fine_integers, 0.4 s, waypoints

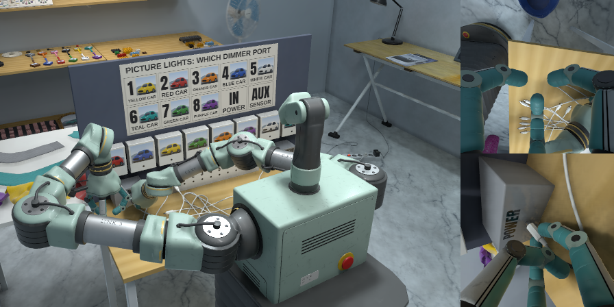R 681 185 36, 75 13 -65, -66 24 -72, 20, tips 0 29 102, 9 5 148, -14 6 150. L 446 336 168, 0 0 -100, 82 57 0, 28, tips 0 22 133, 19 -11 133, -19 -11 132. Base. Camera -626 583 924, 76 -45 -47, -51 -86 0
68050,18528,3615,-14936,17982,-5437,2010,0,2870,10237,856,462,14785,-1434,643,15037,44582,33554,16757,14474,27854,-18,2773,0,2216,13256,1901,-1060,13262,-1878,-1078,13215,0,0,0

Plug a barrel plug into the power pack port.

68282,18487,3638,-14950,17986,-5444,467,0,2867,10158,-454,334,14047,-522,408,14690,44589,33550,16755,14475,27853,-19,2837,0,2210,13256,1876,-1042,13234,-1834,-1011,13214,0,0,0
